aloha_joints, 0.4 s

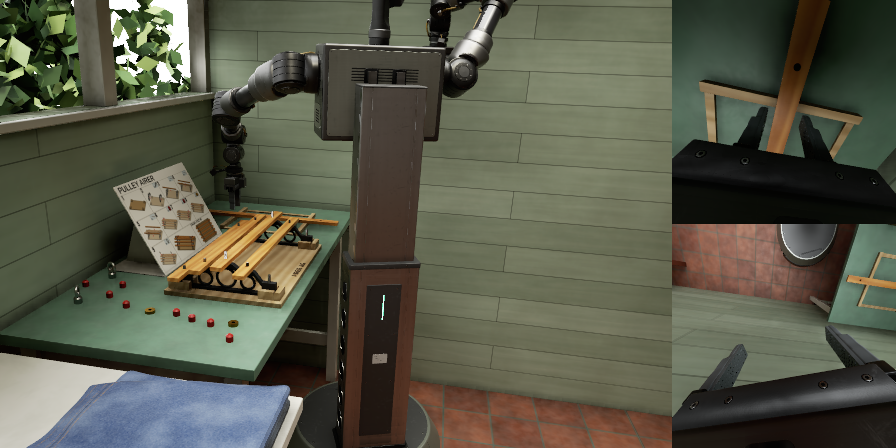R joints -21 146 38 117 -63 45 158, 429 -317 563, 0 0 -100, 0 100 0, 110. L joints 66 35 -100 47 -60 1 -6, 572 434 48, 0 0 -100, 93 -36 0, 45. Torso joints 936. Base. Camera -1601 407 642, 94 -17 -30, -17 -99 3
[1.160, 0.602, -1.744, 0.817, -1.045, 0.023, -0.113, 0.41, -0.374, 2.555, 0.662, 2.041, -1.092, 0.780, 2.766, 1.00, 0.936, 0.000, 0.000, 0.000]

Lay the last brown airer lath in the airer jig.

[1.152, 0.590, -1.750, 0.787, -1.033, 0.033, -0.127, 0.41, -0.374, 2.556, 0.661, 2.040, -1.092, 0.781, 2.766, 1.00, 0.936, 0.000, 0.000, 0.000]
